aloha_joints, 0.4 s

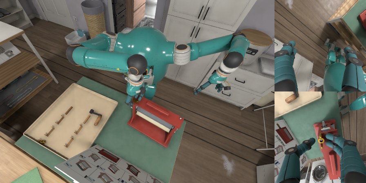R joints 128 38 -68 87 110 -102 -70, 442 23 237, 0 0 -100, -88 48 0, 28, tips 0 -22 145, 12 23 146, -12 23 146. L joints 114 137 -73 136 -62 98 -38, 240 420 182, 0 0 -100, 42 -91 0, 126, tips 0 75 145, 12 -74 147, -12 -74 147. Torso joints 426. Base. Camera 777 82 782, -58 -9 -81, -21 98 5
[1.982, 2.391, -1.278, 2.373, -1.076, 1.711, -0.666, 1.00, 0.000, 0.075, 0.145, 0.012, -0.074, 0.147, -0.012, -0.074, 0.147, 2.231, 0.656, -1.185, 1.516, 1.922, -1.788, -1.221, 0.22, 0.000, -0.022, 0.145, 0.012, 0.023, 0.146, -0.012, 0.023, 0.146, 0.426, 0.000, 0.000, 0.000]

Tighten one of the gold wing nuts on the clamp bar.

[1.982, 2.390, -1.278, 2.373, -1.076, 1.711, -0.666, 1.00, 0.000, 0.075, 0.145, 0.012, -0.074, 0.147, -0.012, -0.074, 0.147, 2.230, 0.656, -1.185, 1.516, 1.922, -1.788, -1.221, 0.12, 0.000, -0.015, 0.145, 0.012, 0.016, 0.146, -0.012, 0.017, 0.146, 0.426, 0.000, 0.000, 0.000]
